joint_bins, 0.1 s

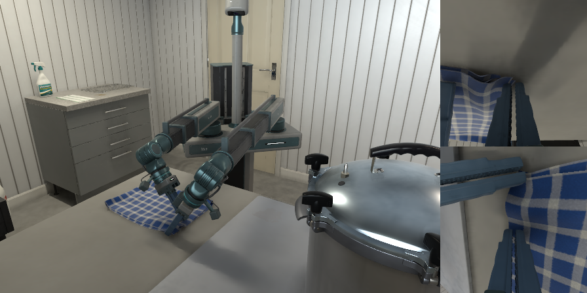R joints 29 87 88 34 -81 -163, 648 -351 21, 40 41 -82, -63 -53 -57, 3. L joints -32 222 223 33 -86 -84, 709 -402 18, -23 -50 -84, 91 -42 0, 4. Torso joints 487. Camera 1536 -403 597, -92 18 -35, 20 98 -1

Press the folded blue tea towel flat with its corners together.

128 128 128 128 128 128 22 128 129 129 128 128 128 23 128
